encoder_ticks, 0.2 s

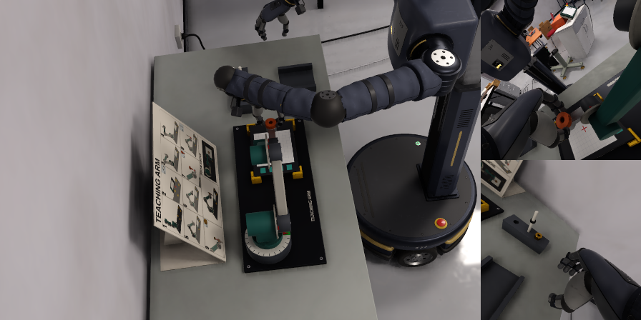R joints 79 67 -85 130 -131 73 -112, 477 -237 131, 0 1 -100, 100 1 0, 52, tips 15 13 124, 21 80 126, 4 80 125, -12 81 122, -28 82 109. L joints 99 23 -105 64 126 -112 -138, 525 176 172, 0 0 -100, 100 -1 0, 26, tips 14 -26 124, 24 -67 126, 7 -67 125, -10 -43 56, -22 -42 51. Torso joints 679. Base. Camera 521 1337 1625, 6 -58 -81, -99 6 -12
2944,2811,1085,3532,563,2878,779,52,15,13,124,21,80,126,4,80,125,-12,81,122,-28,82,109,3171,2315,848,2780,3484,779,475,26,14,-26,124,24,-67,126,7,-67,125,-10,-43,56,-22,-42,51,679,0,0,2048

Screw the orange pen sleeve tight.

2944,2811,1085,3531,563,2878,779,52,16,13,124,21,80,126,4,80,125,-12,80,122,-27,83,109,3169,2312,847,2773,3486,775,479,12,14,-27,124,24,-66,126,7,-66,125,-10,-43,56,-21,-42,51,679,0,0,2048
